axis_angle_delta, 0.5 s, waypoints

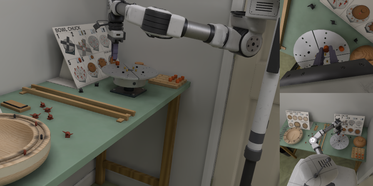R 790 17 162, -1 -1 -100, 70 -72 0, 18. Base. Camera 92 1239 468, 39 -86 -32, -90 -44 8

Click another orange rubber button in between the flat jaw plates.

position: 1.6 1.5 -1.9; rotation: 0.48 -0.88 0.02 0.4; gripper: 0.0
